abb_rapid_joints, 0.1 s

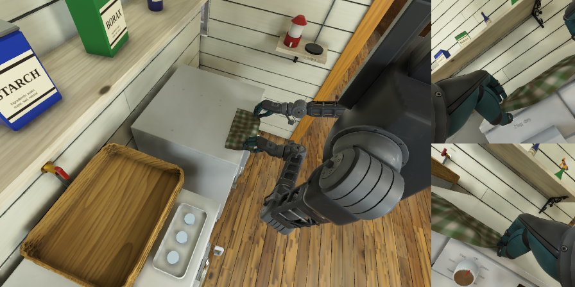R joints -39 32 -2 110 36 -1 -10, 382 -301 21, 49 12 -86, 84 19 51, 0, tips 13 36 126, 22 51 126, 4 51 126, -13 47 121. L joints 8 1 -89 79 -67 -97 104, 316 -83 23, 63 15 -76, -74 -18 -65, 35, tips 15 -17 125, 21 -68 125, 4 -67 126, -12 -69 122. Torso joints 503. Base. Camera 188 552 860, 26 -53 -80, -83 -54 9
T_ROB_R: MoveAbsJ [-38.8,31.9,-2.0,110.4,35.7,-0.8,-10.4], vmax, fine, tool0;
T_ROB_R: g_MoveTo 0.0;
T_ROB_R: Set_thumb [13.1,36.5,125.7];
T_ROB_R: Set_index [21.5,51.3,125.9];
T_ROB_R: Set_middle [4.1,51.0,126.2];
T_ROB_R: Set_ring [-12.6,47.2,120.7];
T_ROB_L: MoveAbsJ [8.5,0.8,-88.6,78.6,-67.0,-97.0,104.1], vmax, fine, tool0;
T_ROB_L: g_MoveTo 34.9;
T_ROB_L: Set_thumb [15.2,-17.5,124.7];
T_ROB_L: Set_index [21.0,-67.7,125.2];
T_ROB_L: Set_middle [3.9,-67.0,125.6];
T_ROB_L: Set_ring [-12.4,-68.7,121.7];
Set_torso [502.9];
Set_base [0.0,0.0,0.0];

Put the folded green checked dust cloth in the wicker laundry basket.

T_ROB_R: Set_thumb [16.1,56.8,118.6];
T_ROB_R: Set_index [19.8,38.2,120.5];
T_ROB_R: Set_middle [4.3,44.6,123.4];
T_ROB_R: Set_ring [-12.4,46.3,120.2];
T_ROB_L: MoveAbsJ [8.3,0.7,-88.7,78.6,-67.2,-97.2,104.1], vmax, fine, tool0;
T_ROB_L: g_MoveTo 25.1;
T_ROB_L: Set_thumb [15.2,-23.5,124.7];
T_ROB_L: Set_index [21.0,-63.7,125.2];
T_ROB_L: Set_middle [3.9,-61.0,125.6];
T_ROB_L: Set_ring [-12.4,-63.7,121.7];
Set_base [0.1,0.0,0.0];
